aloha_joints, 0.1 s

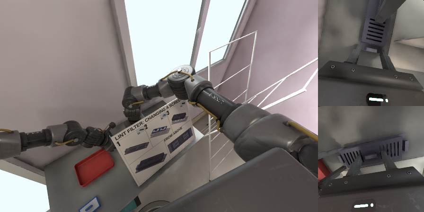R joints 82 5 -112 73 -62 -6 -36, 562 -62 930, 10 3 -100, 28 -96 0, 58. L joints 78 20 -120 88 -25 -6 -100, 534 49 906, 14 -48 -87, -96 -28 0, 55. Torso joints 894. Base. Camera 125 -30 1590, 64 -26 -73, -38 -93 0
[1.361, 0.348, -2.099, 1.538, -0.440, -0.102, -1.748, 0.50, 1.423, 0.080, -1.960, 1.279, -1.086, -0.111, -0.635, 0.53, 0.894, 0.000, 0.000, 0.000]

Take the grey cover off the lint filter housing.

[1.348, 0.342, -2.101, 1.522, -0.432, -0.101, -1.757, 0.50, 1.412, 0.076, -1.965, 1.265, -1.076, -0.114, -0.644, 0.53, 0.894, 0.000, 0.000, 0.000]
